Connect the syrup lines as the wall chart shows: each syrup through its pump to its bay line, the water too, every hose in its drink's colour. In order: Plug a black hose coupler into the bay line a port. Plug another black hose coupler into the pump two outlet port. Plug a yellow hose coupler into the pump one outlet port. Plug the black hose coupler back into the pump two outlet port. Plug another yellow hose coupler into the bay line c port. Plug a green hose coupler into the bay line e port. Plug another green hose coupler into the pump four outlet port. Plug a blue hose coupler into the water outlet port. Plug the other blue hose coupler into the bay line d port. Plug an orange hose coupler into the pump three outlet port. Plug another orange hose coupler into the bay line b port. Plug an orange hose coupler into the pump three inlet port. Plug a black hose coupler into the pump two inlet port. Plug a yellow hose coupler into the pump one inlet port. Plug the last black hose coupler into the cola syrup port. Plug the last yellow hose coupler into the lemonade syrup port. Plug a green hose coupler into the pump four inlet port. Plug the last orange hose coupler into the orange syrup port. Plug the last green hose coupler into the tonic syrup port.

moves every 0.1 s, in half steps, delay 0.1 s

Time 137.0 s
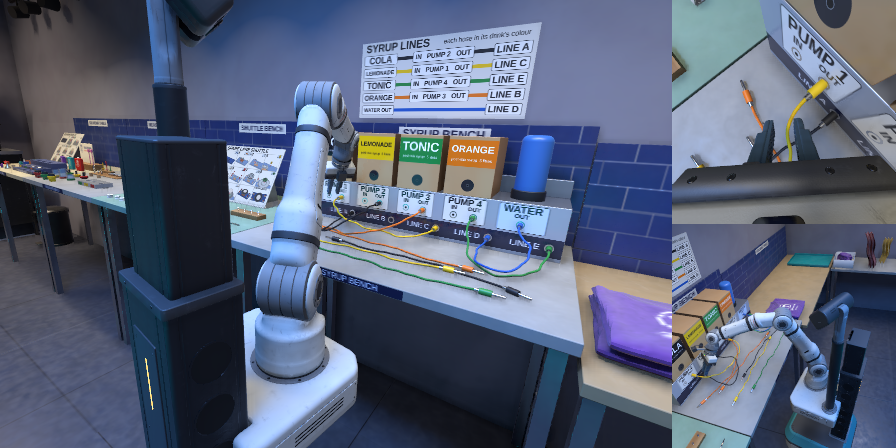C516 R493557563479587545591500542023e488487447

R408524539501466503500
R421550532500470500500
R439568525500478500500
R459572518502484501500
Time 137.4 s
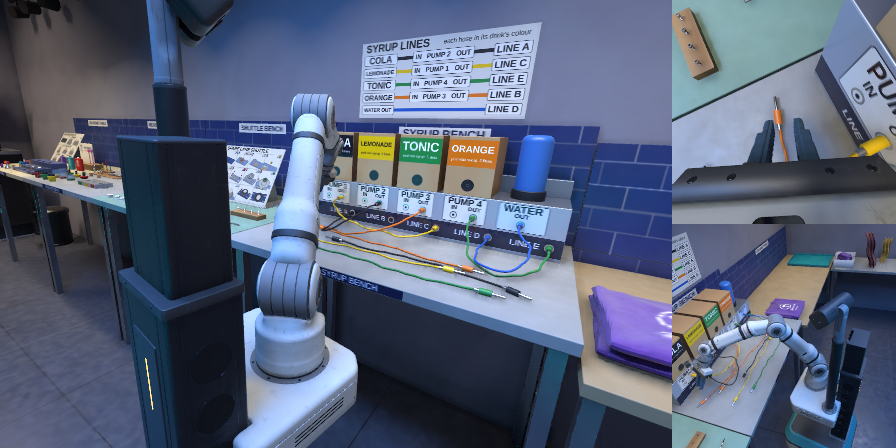C516 R476566570470587539580500561023e485493457

R475562511502490501500
R488546505
R496528500
hold
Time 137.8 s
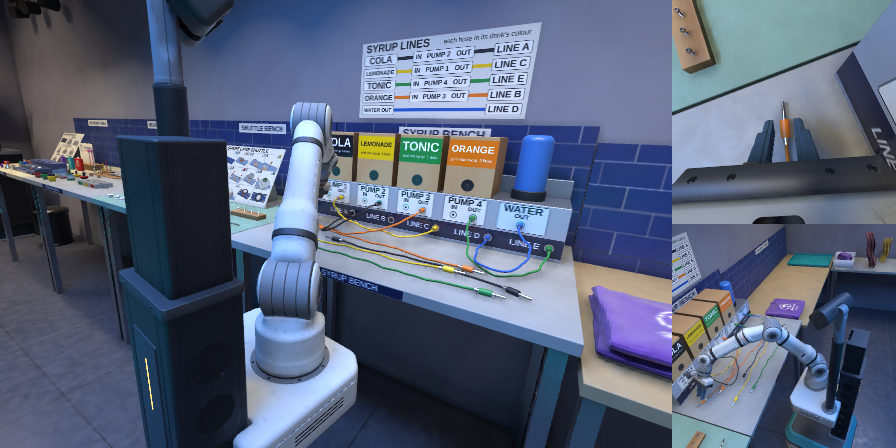C516 R472577571468586539577500564023e484496461

R500502500
hold
hold
R500510500
R500524500
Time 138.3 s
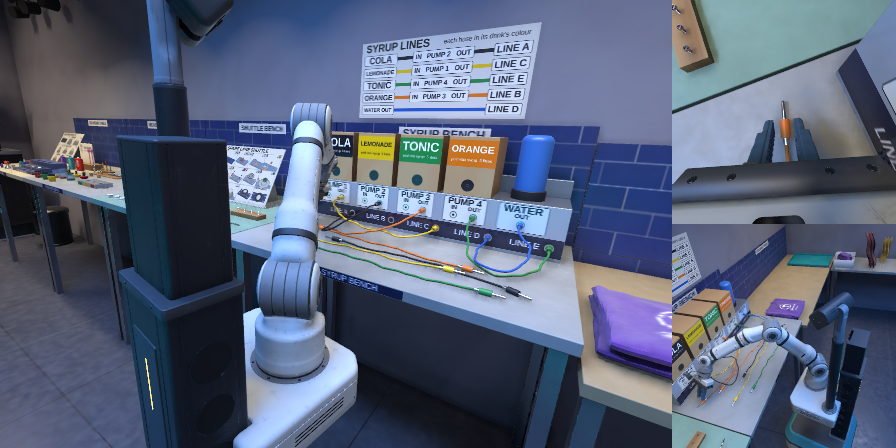C516 R472577572468586539577500564023e484496461

R500534500
R498536499499498502500
R499532497
R501526498
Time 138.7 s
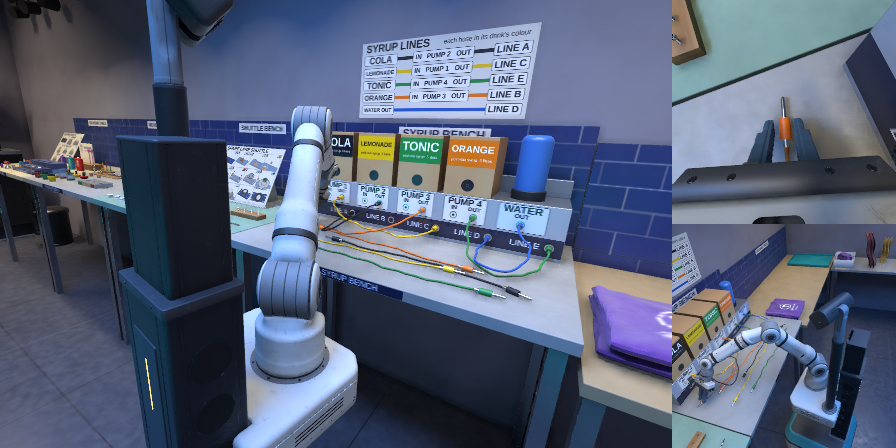C516 R472584571467586538576501565023e485498463

R501514498
hold
R500500500
R500500500500500500477
hold
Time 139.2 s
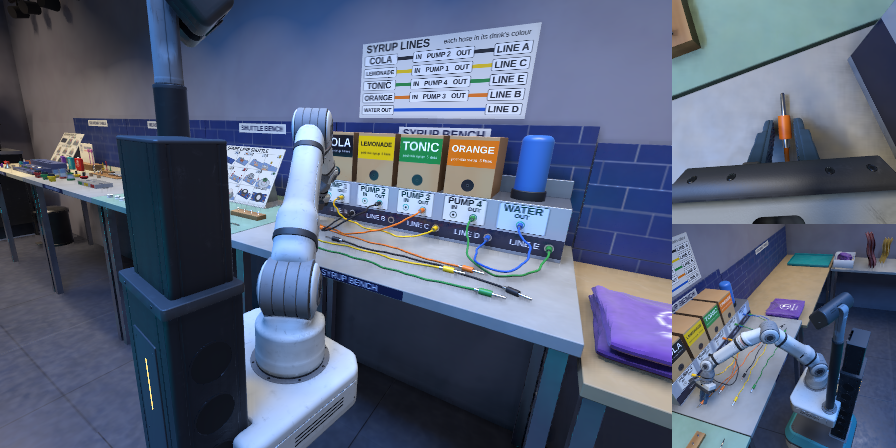C516 R472587571467586538576501565023e485499464

hold
hold
hold
hold
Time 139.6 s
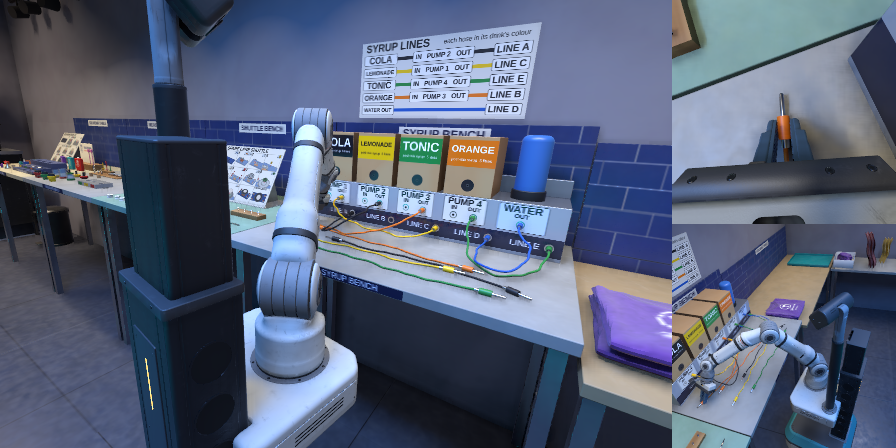C516 R472587571467586538576501565014e485499464

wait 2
R500482500
R500462500
R501438491
R499426478
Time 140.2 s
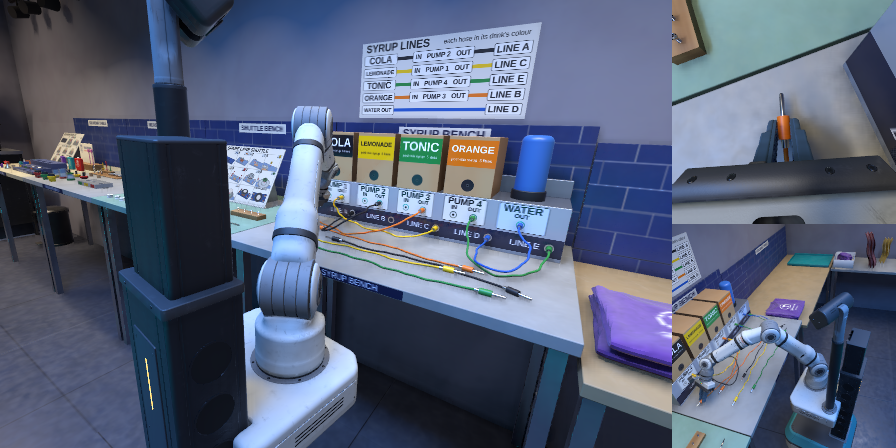C516 R472580571467586538576501565014e485497461

R497428450
R497442422
R497462403
R496482396498500499500
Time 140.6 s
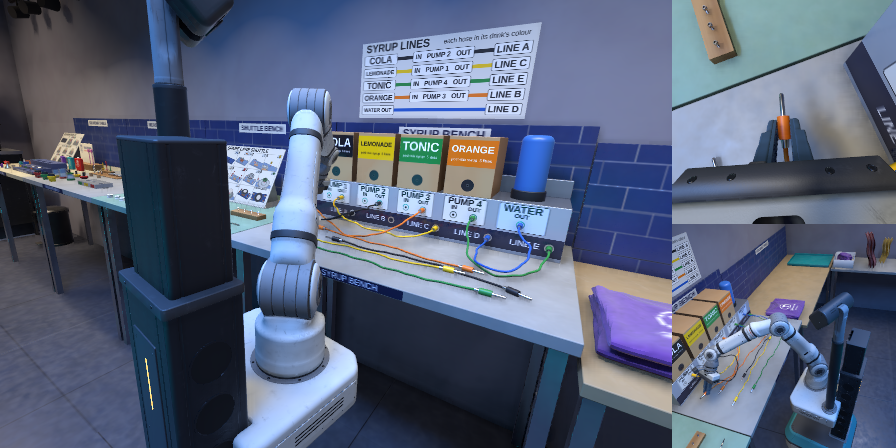C516 R472567556467586539576501565014e484486446

R495496393
R495500390
R495500390
R496502391
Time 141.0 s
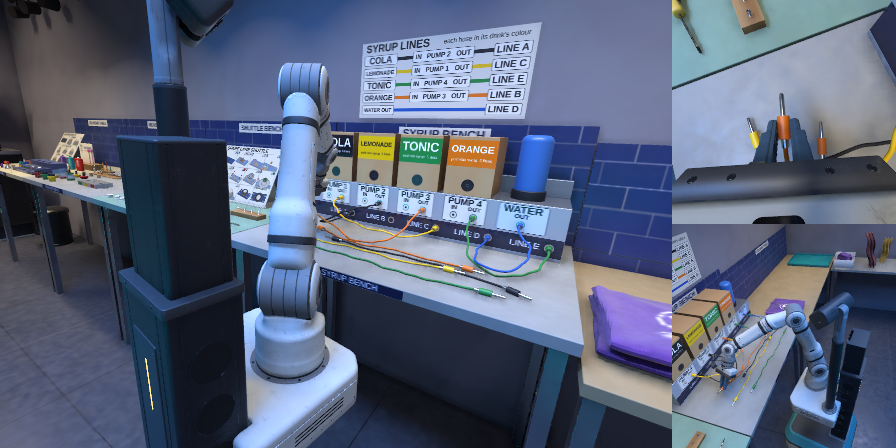C516 R471567533467586539577501564014e482478425

R496502391
R500500393498502499500
R516496398498510499500
R535494412498518499500
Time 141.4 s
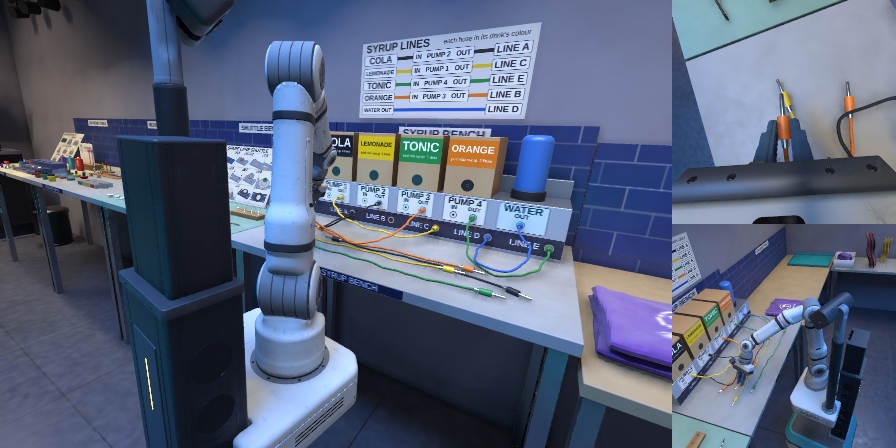C516 R472567510469586539579500562014e480475404

R555490449500528500500
R570486488498534499500
R578486518497538501500
R579484535500538500500
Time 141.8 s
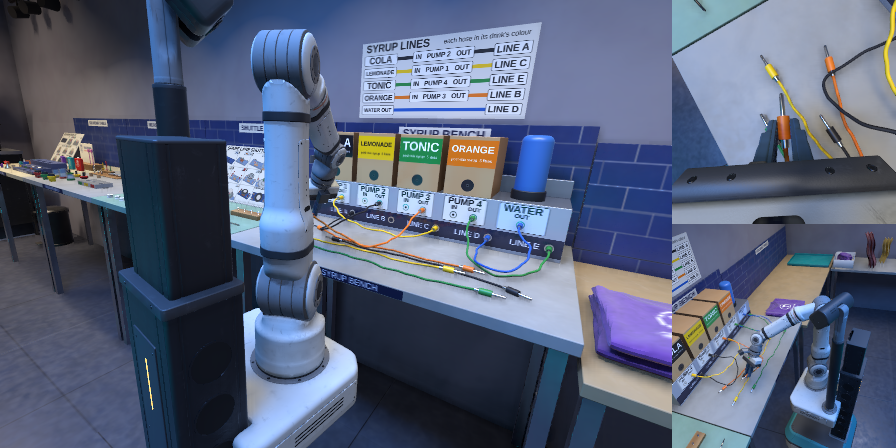C516 R483565504477587544589501545014e478475395

R580484542501538498500
R579484544498538499500
R579484547500538500500
R579486547501538498500
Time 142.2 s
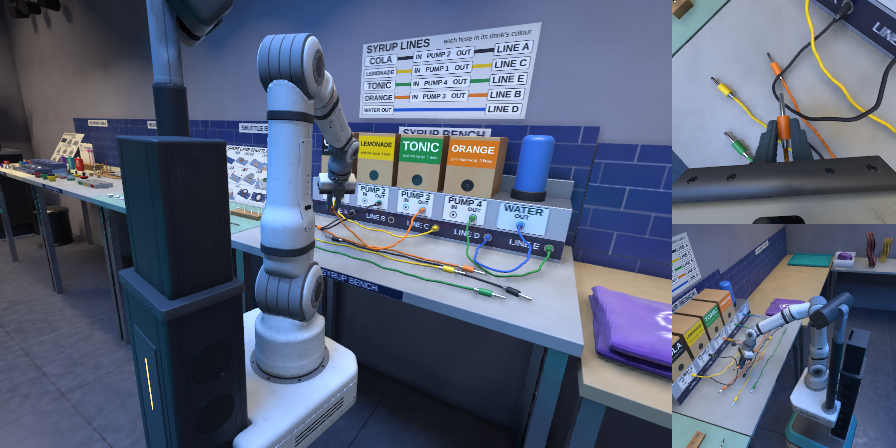C516 R502561514491587549599502516014e481475403

R579486544501538498500
R577486543501538498500
R580488542500538500500
R580492542500536500500
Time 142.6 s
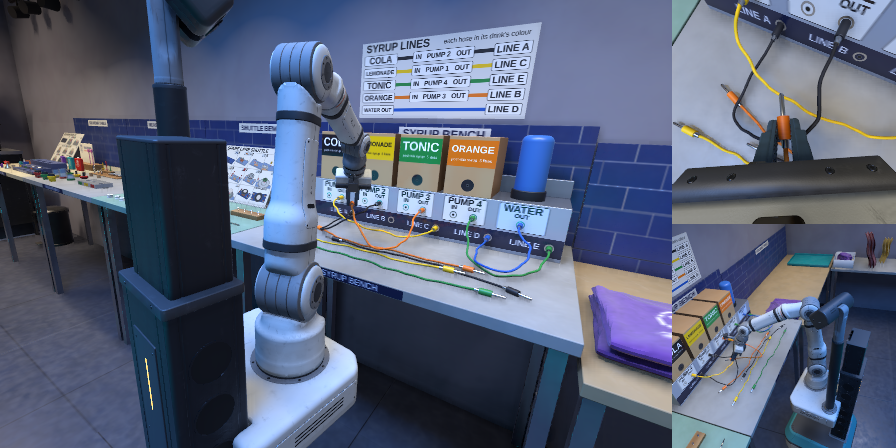C516 R519558524505587550599501488014e484476413

R578496541501536498500
R578498541501538498500
R578500541499538497500
R576508540498536499500
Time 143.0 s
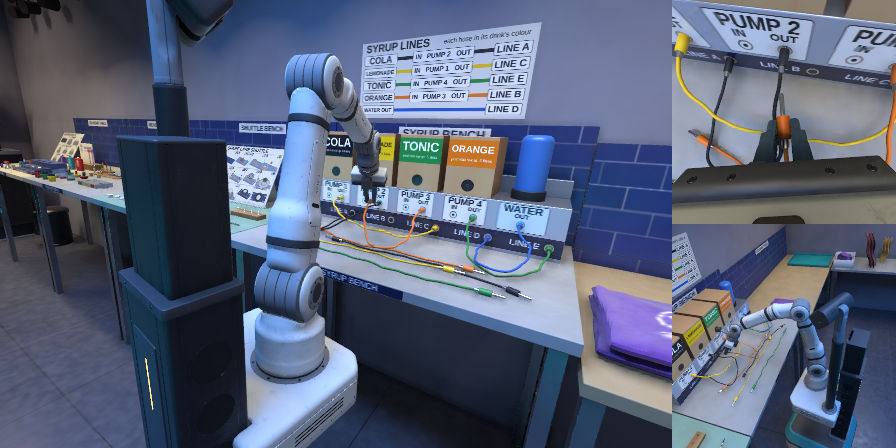C516 R536558533519587546592501461014e490479424

R565534536500532500500
R549562527501526498500
R526578515501514498500
R507578504
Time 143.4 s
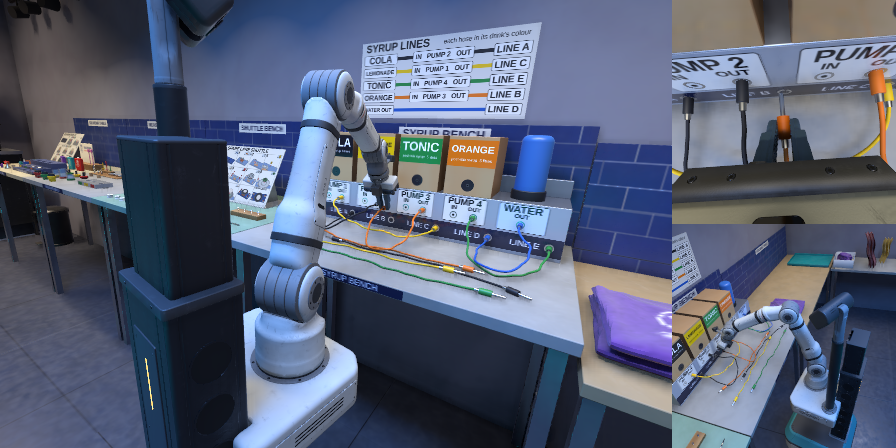C516 R546567539527587542584500445014e495482433

R499562497
R498542499
R500520500
hold
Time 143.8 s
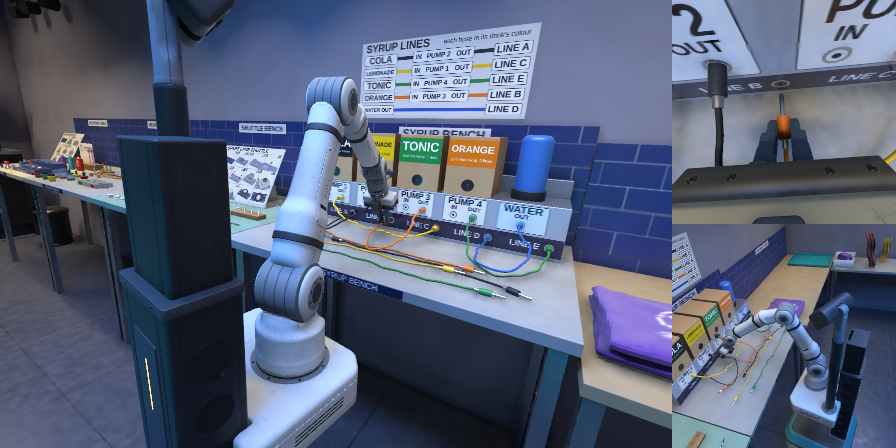C516 R547579539527587542583501445014e497485439

R498500499
hold
R502500501
R507500509
R513500517
R515500522
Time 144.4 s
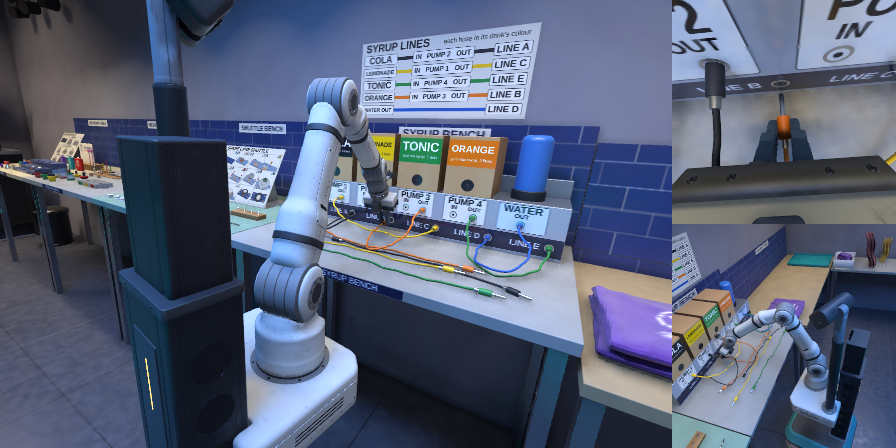C516 R547579540527587542584500445014e498486440

R516500523
R517498526
R520502530
R519502527
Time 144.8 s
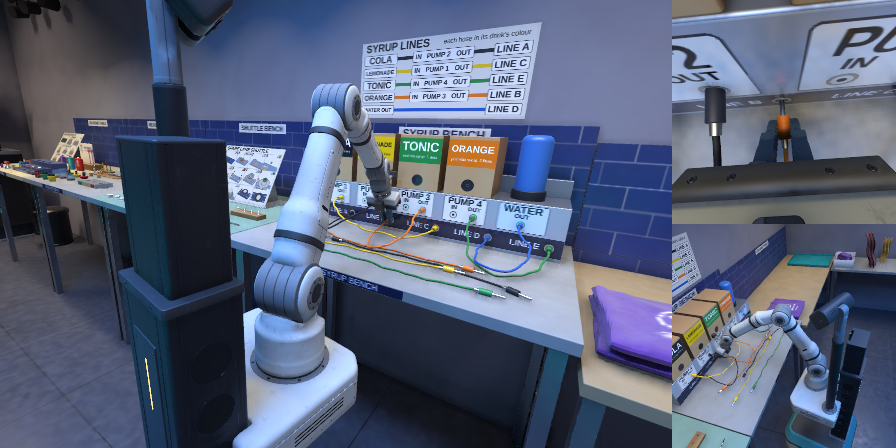C516 R551579545527587542584500445014e500488445

R517502526
R515502522
hold
R502502501
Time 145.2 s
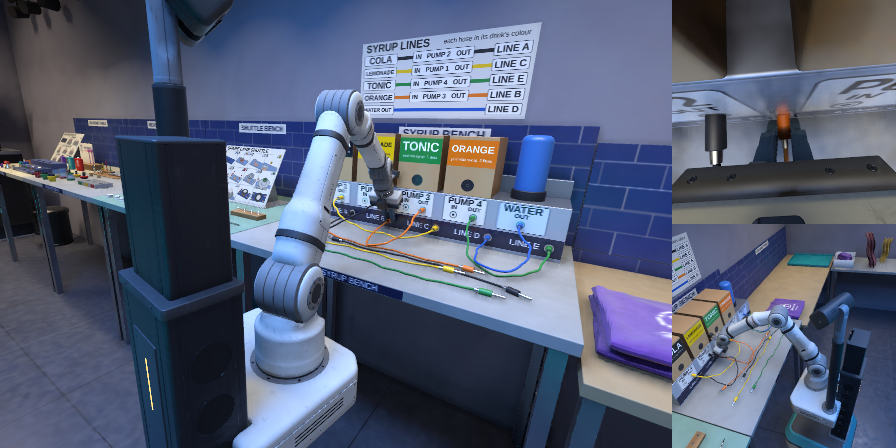C516 R552579548527587541583500445014e502490447

R498500496
R497500494
hold
hold
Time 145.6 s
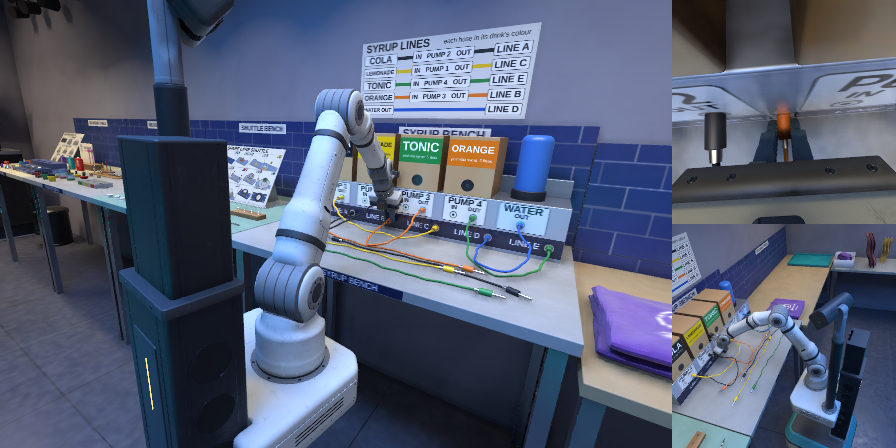C516 R552579548527586542584501445014e501489446

R497500494499500502514
R497500494499500502508
hold
hold
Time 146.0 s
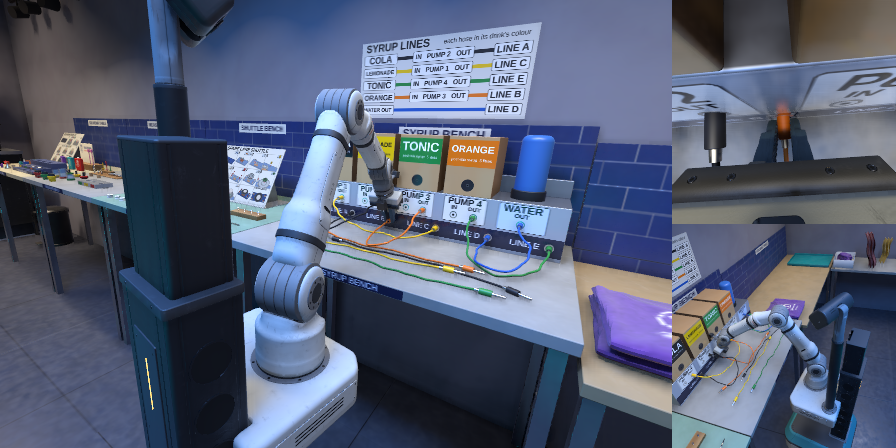C516 R552579547527587542584501445022e501489446

R500490500
R500474500
R500452500
R501430498
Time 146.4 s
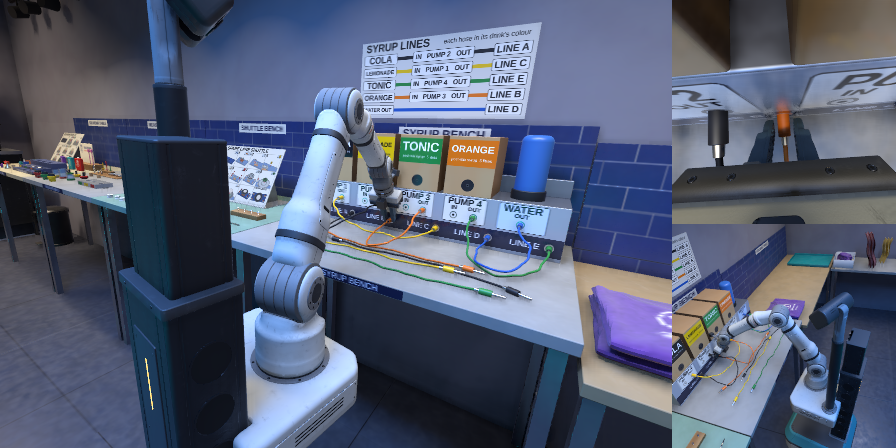C516 R552576547527587542584501445022e500488444

R492418498500496500500
R478416499500490500500
R460436497500480500500
R444468497500470500500
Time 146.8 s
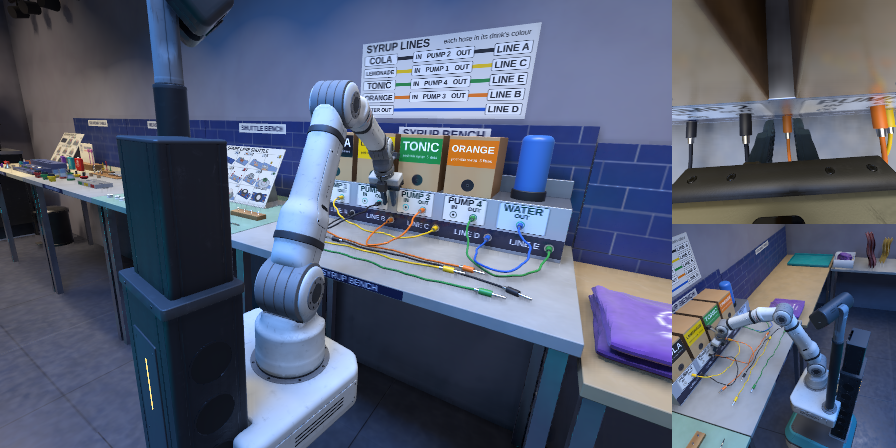C516 R549559547524587543586501449022e497485438

R435490497500464500500
R430498496500462500500
R430500496500462500500
R430500496500462500500
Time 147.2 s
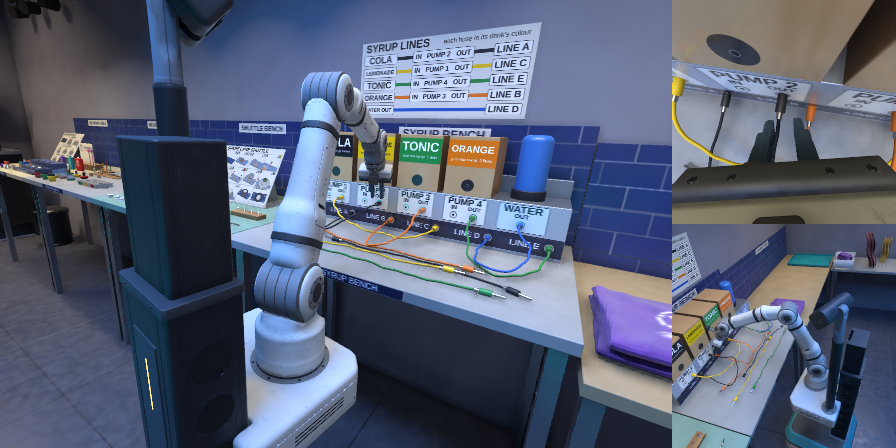C516 R537556546514587548595501470022e494482434

R433502496500464500500
R432502493500464500500
R431502495499462502500
R431504495499462502500
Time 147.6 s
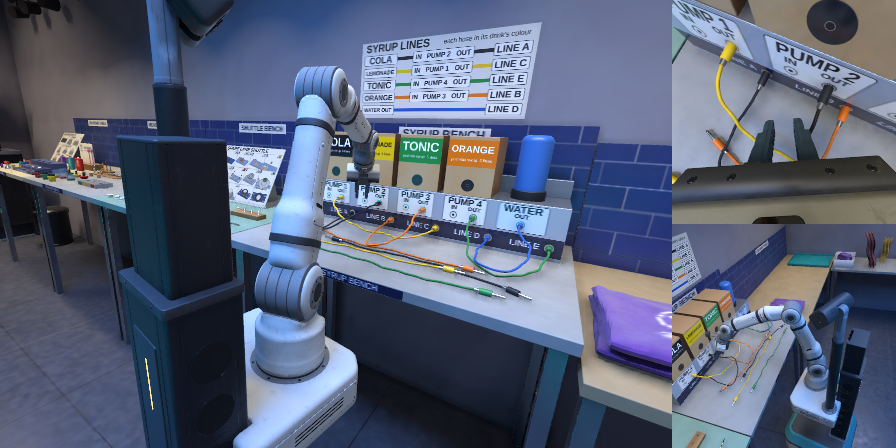C516 R520557545500587550600500501022e491481431

R431506495500464500500
R430508494500464500500
R431512495500462500500
R432518493499462502500
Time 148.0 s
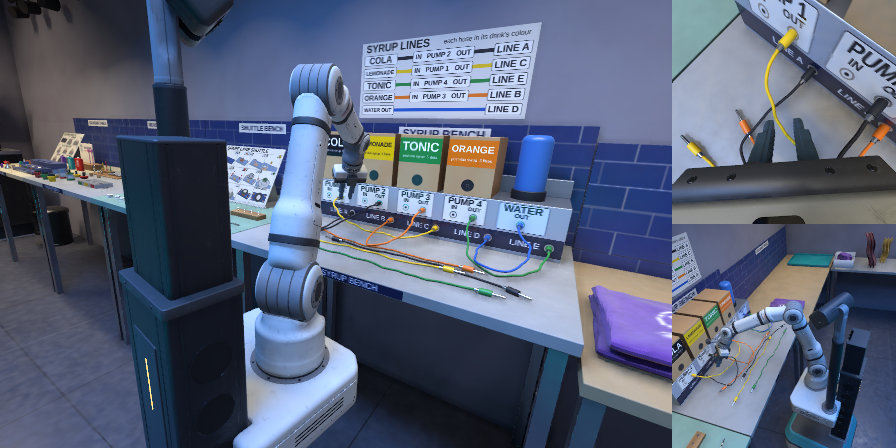C516 R506558544486587548596500528022e488480430

R431526492499464502500
R432534493502464501500
R443548494502468501500
R461564496499478502500
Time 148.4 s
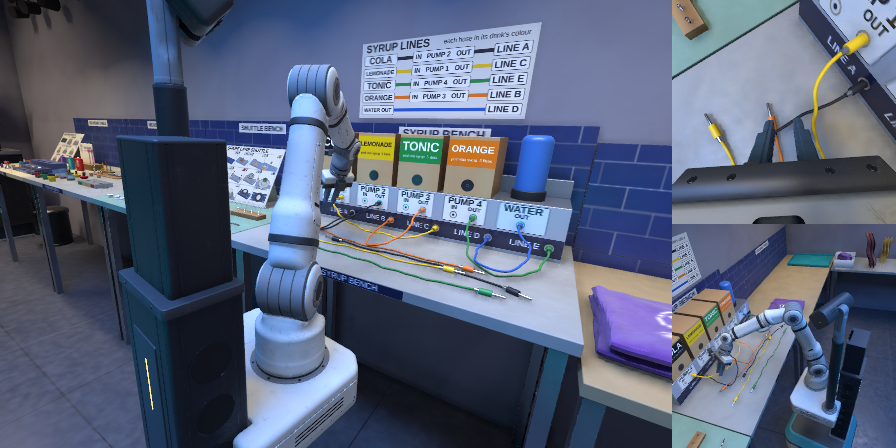C516 R493563542475586544587500550022e487481431

R479562497499488502500
R492550498
R498528499
R500512500
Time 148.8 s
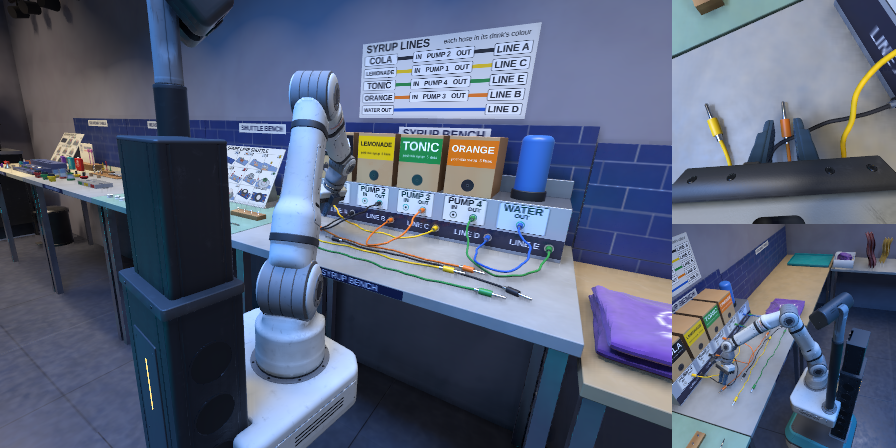C516 R487576541470586540581501559022e488483437

hold
hold
hold
R494508510501496498500
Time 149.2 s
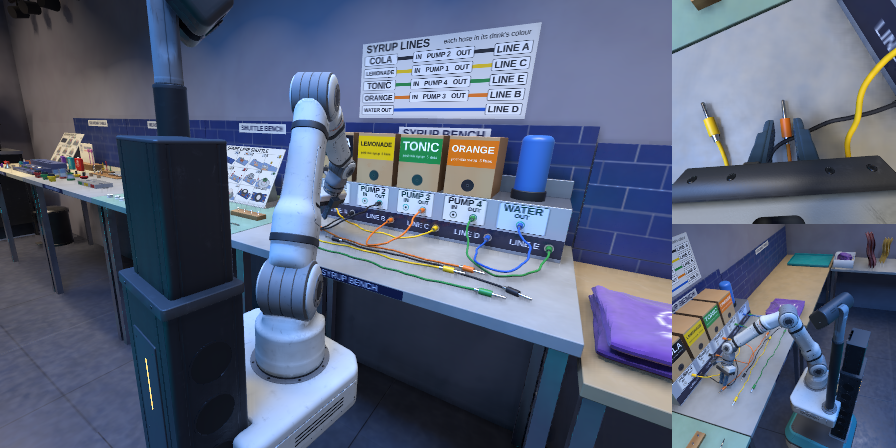C516 R487577541470586540581501559022e488483437

R486518520501494498500
R489534515
R498542499500498500500
R508534486500498500500
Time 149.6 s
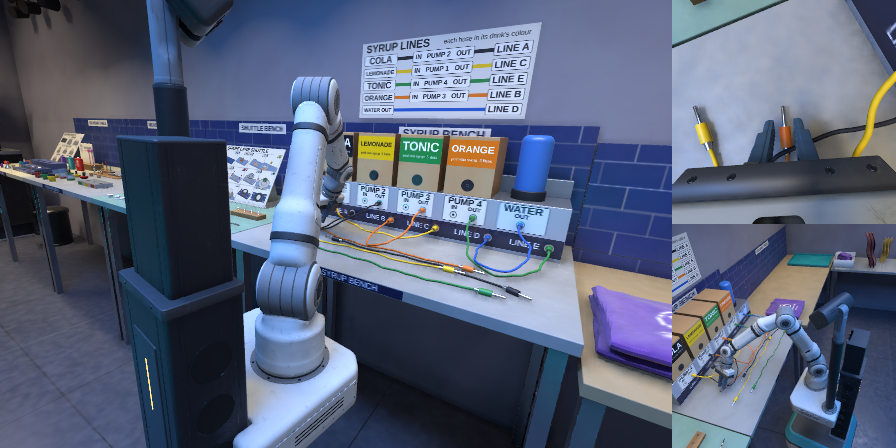C516 R485582544469587540579500561022e488484441

R513518482
R510506487
hold
hold
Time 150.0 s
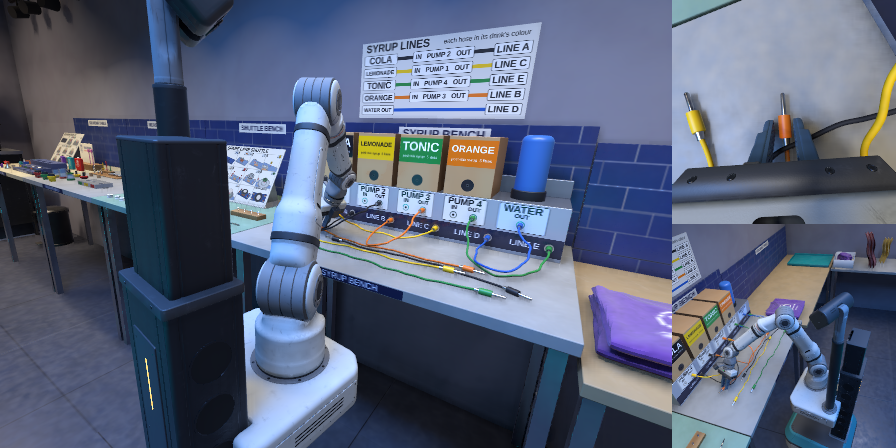C516 R487586541469587539579500562022e489485441

R501500498500500500478
hold
hold
hold
hold
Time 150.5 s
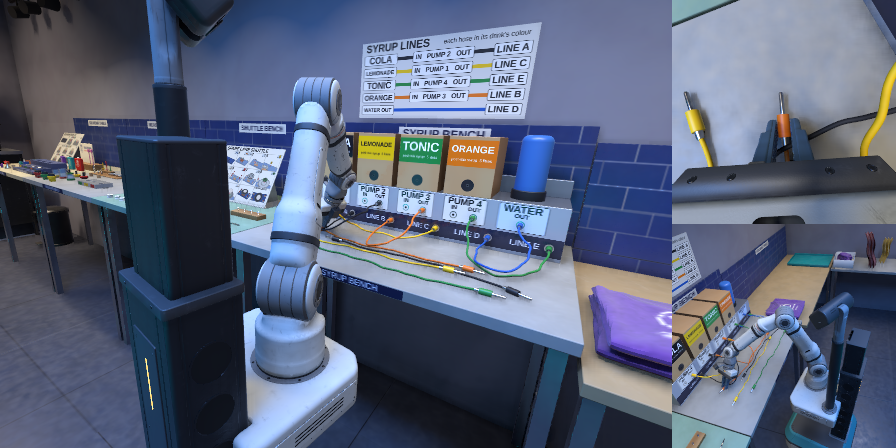C516 R488586541469586540579500562014e489485441

hold
hold
hold
R491486495
R482474487
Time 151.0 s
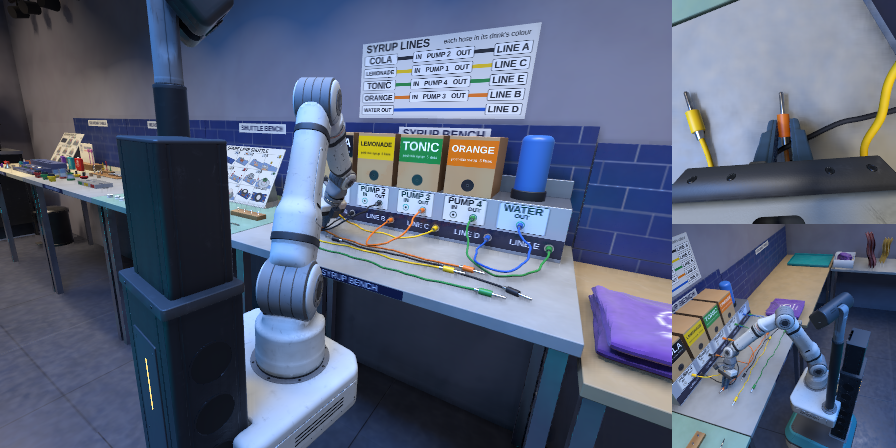C516 R487586541469587539579500562014e489484440

R468470467
R456474449
R446476429500502500500
R449476417500506500500
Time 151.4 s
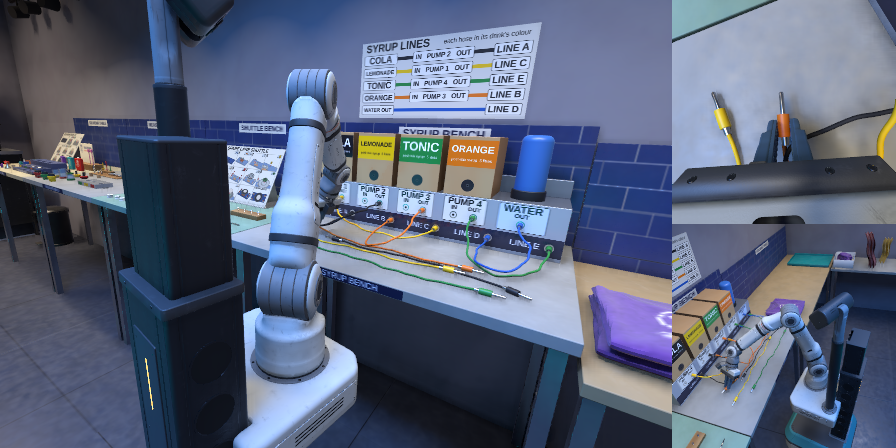C516 R480580533469586540579500561014e484479429

R473470412500514500500
R501466410497524501500
R529466419497530501500
R547466432498534499500
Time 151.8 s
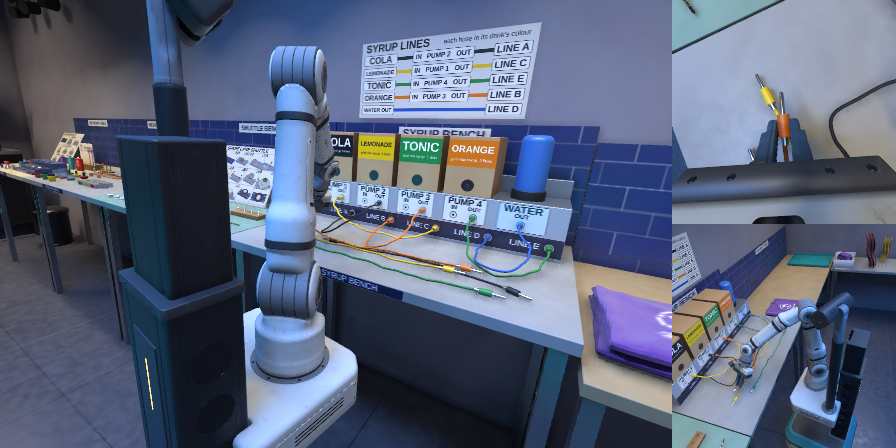C516 R476574514475586543586500550014e480475406

R561468448498536499500
R570470460500538500500
R576474477500538500500
R583476493498536499500
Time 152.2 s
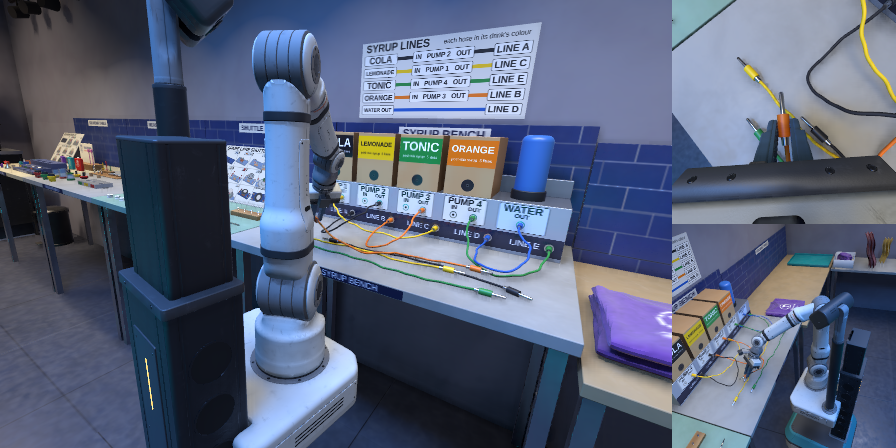C516 R489567504487586549597500526014e478475393

R592478512498536499500
R598482527498536499500
R600484540498536499500
R600486547500536500500
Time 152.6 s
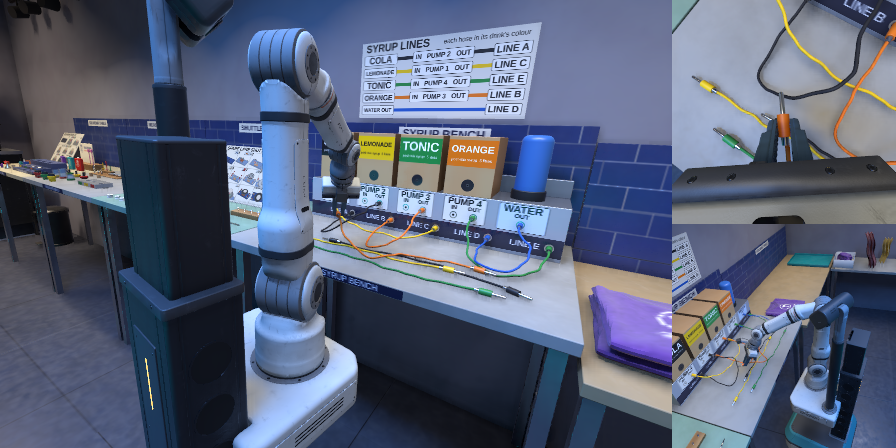C516 R508563507499587550600501500014e479475399

R601488550501534498500
R601488550501534498500
R601488550501534498500
R602490548499534497500
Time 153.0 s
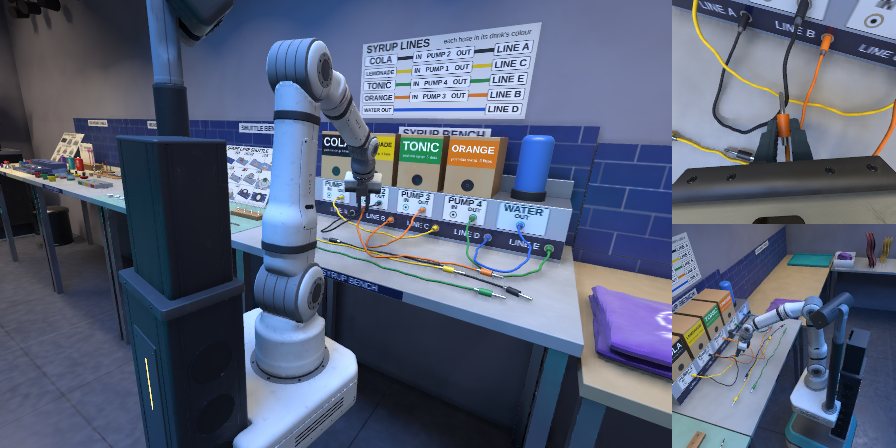C516 R529560517512587548597501475014e486476412

R602492548498534499500
R599498549500534500500
R587506542501530498500
R570514534501524498500
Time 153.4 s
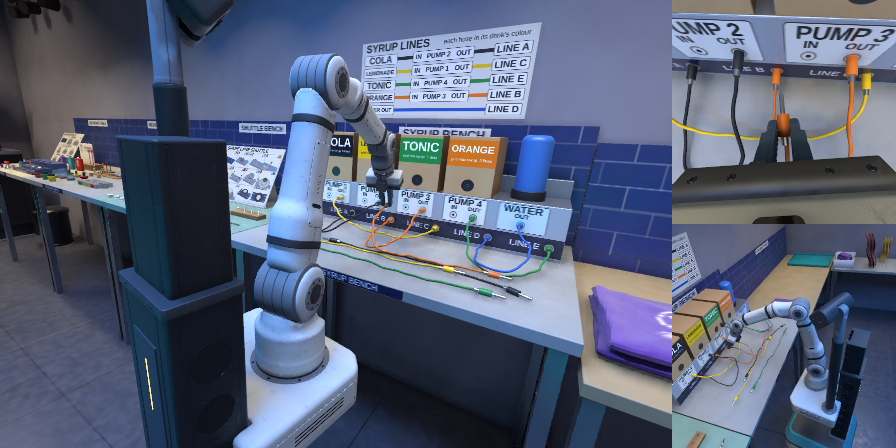C516 R549559527523587543588500453014e494479425

R543522521501514498500
R520528509501506498500
R506518501
hold
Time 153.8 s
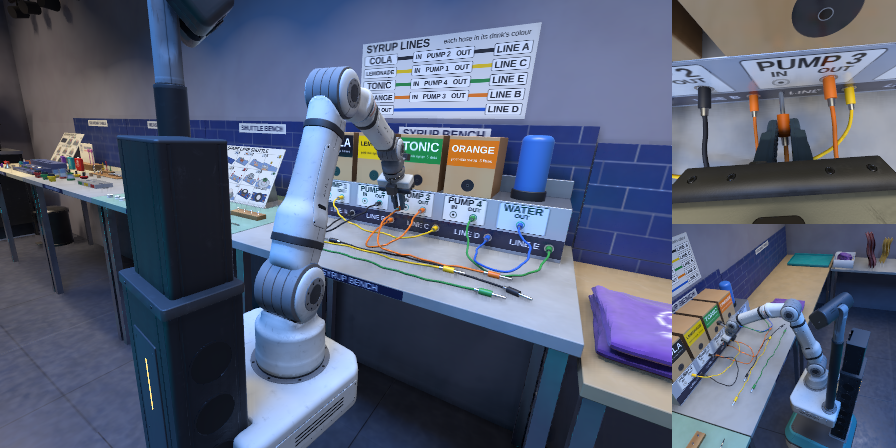C516 R557564531527587542584500445014e497482430

R500500500
hold
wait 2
R506498510499502502500
R511498520
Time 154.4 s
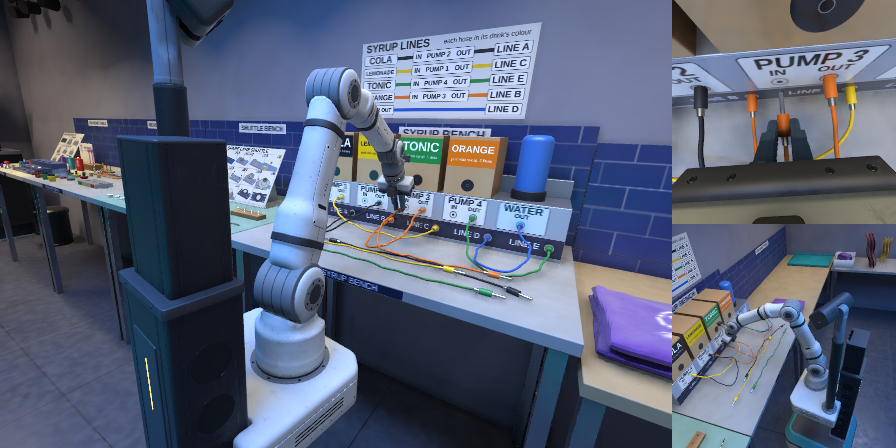C516 R558564532527587541583500445014e498482431

R515500525
R516500523
R517500526
R519502527
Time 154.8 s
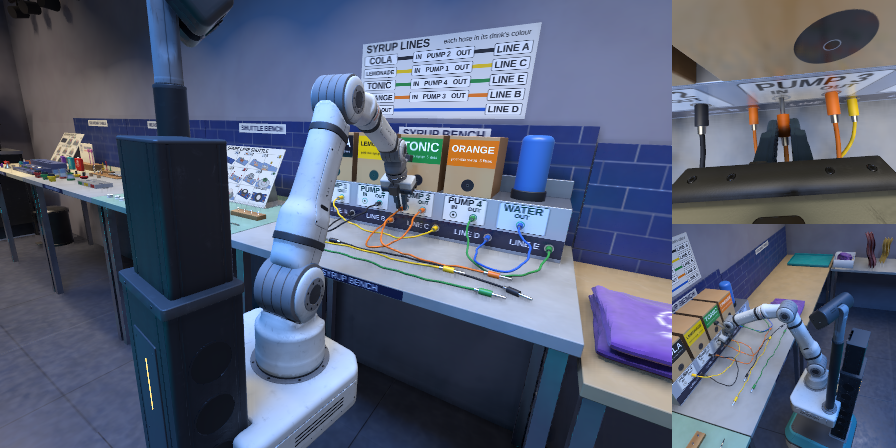C516 R561564537527587541583500444014e501484436

R521500528
R521500528
R516500523
hold
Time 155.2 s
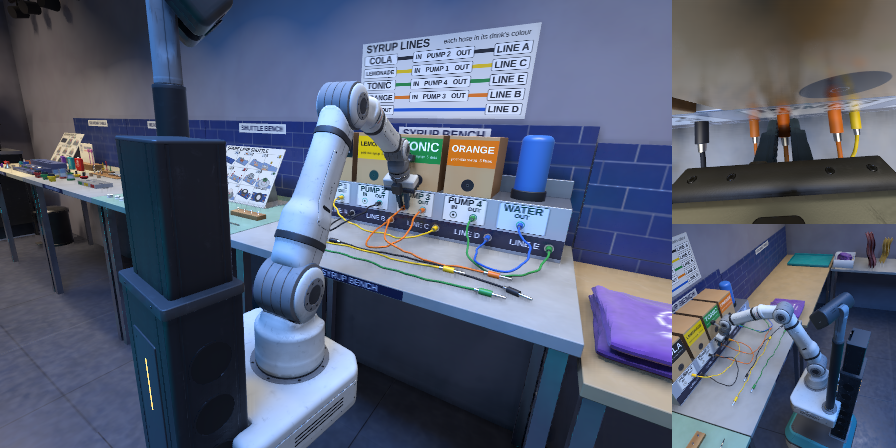C516 R563564540526588539583500444014e503487440

R504500505
R499500497
R498500496
hold
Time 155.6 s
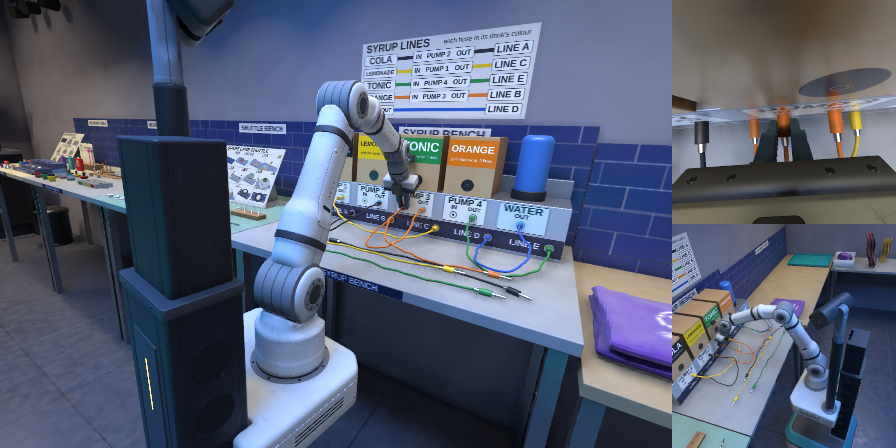C516 R563564540527587541583500444014e503486439

hold
R498498496498500499515
R498498496498500499509
hold
R499500497
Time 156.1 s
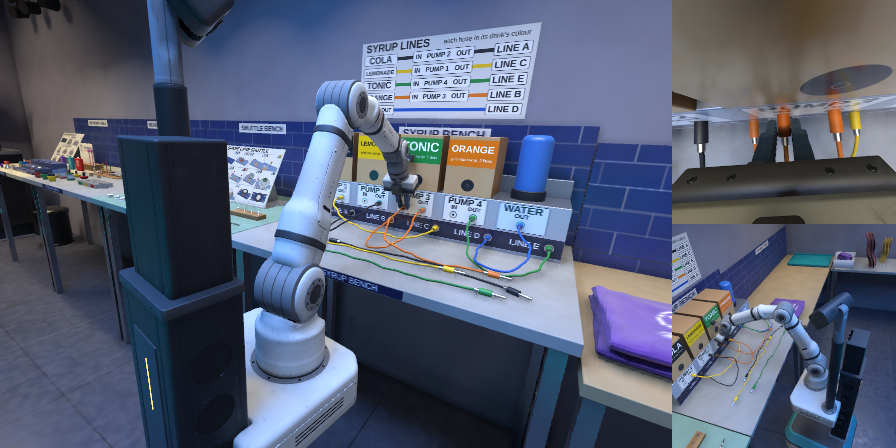C516 R563564540528587541583499444023e502486439

R500492500
R498476499500498500500
R488466493500492500500
R473470487500482500500
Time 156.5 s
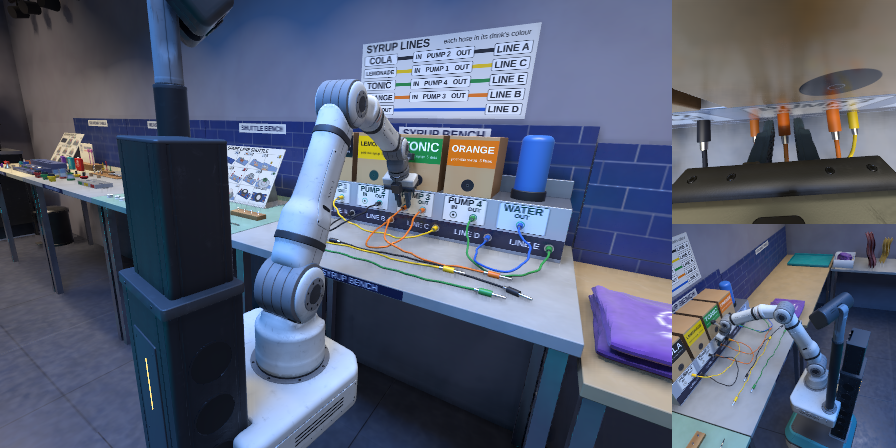C516 R563561540527587541584499446023e501485437

R462480482500472500500
R455492478502466501500
R451498476502464501500
R449500477500462500500
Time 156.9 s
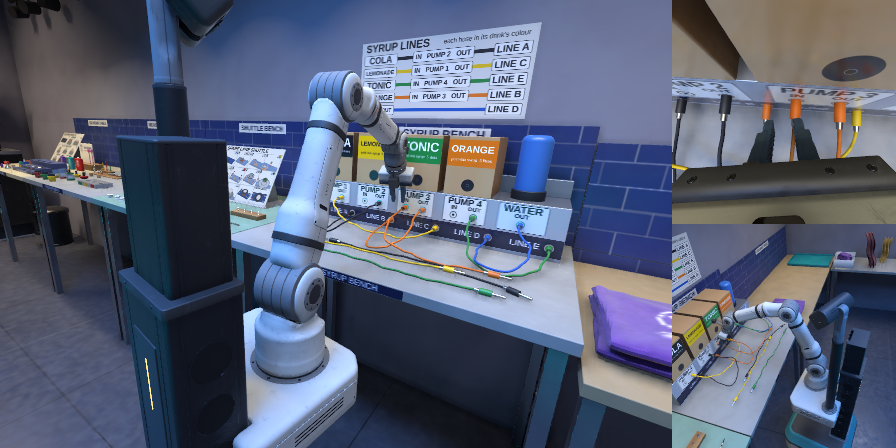C516 R554557536518587546593500464023e498481430

R449500477499462502500
R449500477499464502500
R450500475500464500500
R448502474500462500500
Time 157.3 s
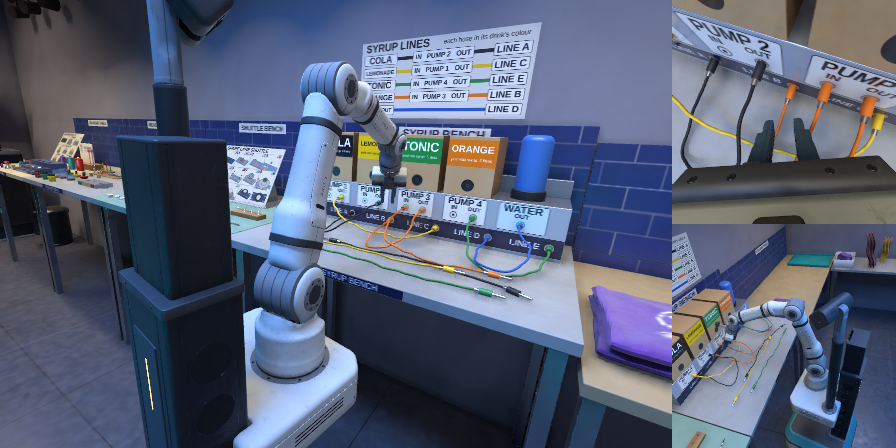C516 R543557531505587549600500491023e494479424

R450506475500462500500
R450508475499464502500
R448512474499464502500
R451516473500464500500
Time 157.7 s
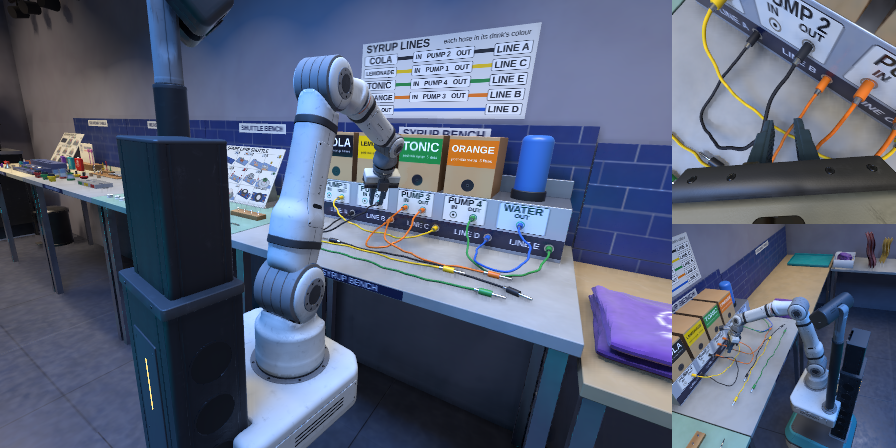C516 R534558526493587549599500515023e492478421

R451520473500462500500
R449522472499462502500
R449524472499464502500
R451524473500464500500
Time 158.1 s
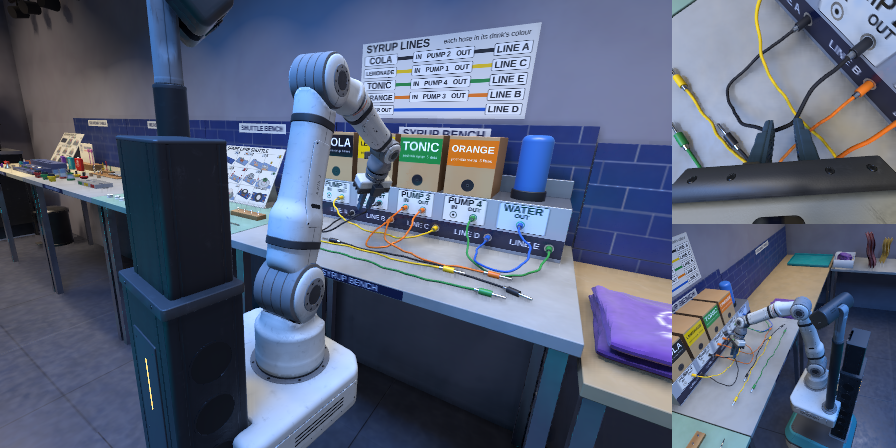C516 R522563519478587545590500544023e491477418

R449524472500464500500
R451524473500464500500
R450524471499462502500
R452526472499462502500
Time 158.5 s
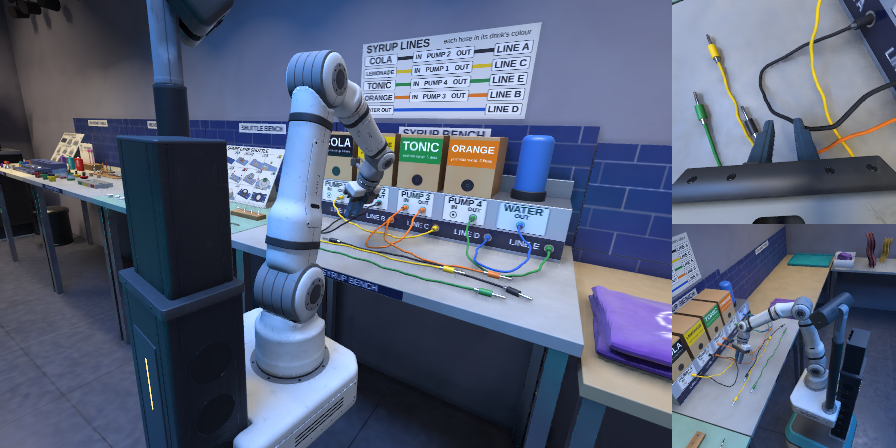C516 R511568513467587538575500566023e490477418

R455524474500466500500
R459522476500470500500
R467522481500476500500
R481528489499486502500
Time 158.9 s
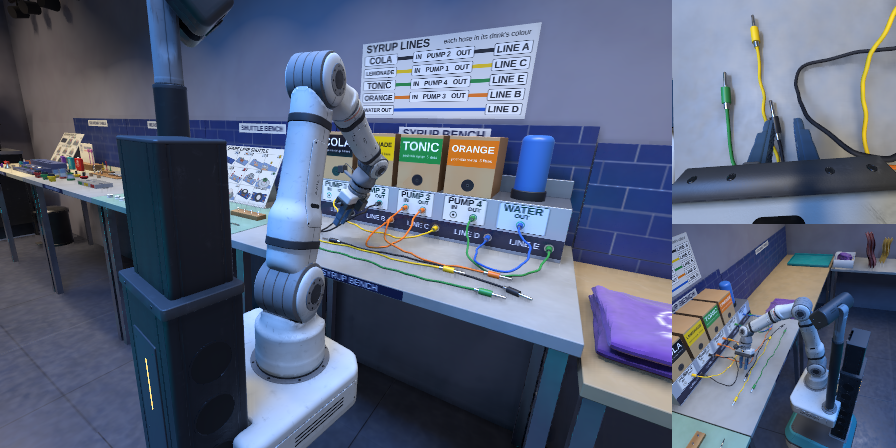C516 R502573508459587528557500582023e489477419

R491522495499494502500
R497510498500498500500
hold
R500500500
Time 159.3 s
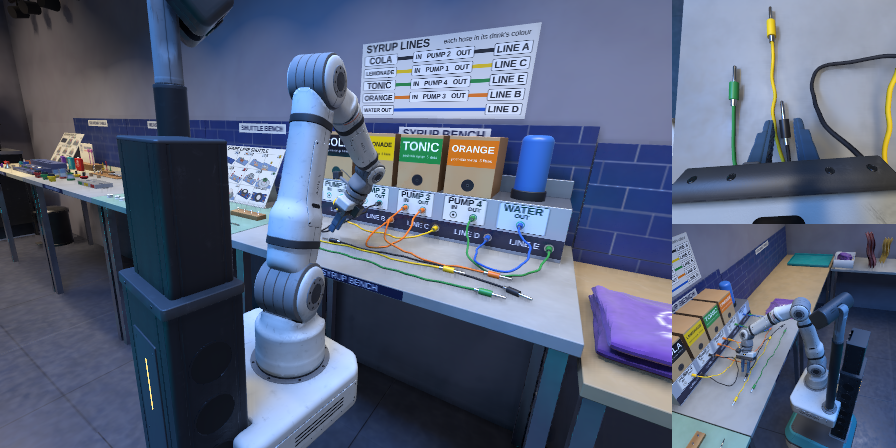C516 R500577507457586526553500585023e490478420

hold
R502502501497500501500
R502502501493498505500
R502506504486498508500
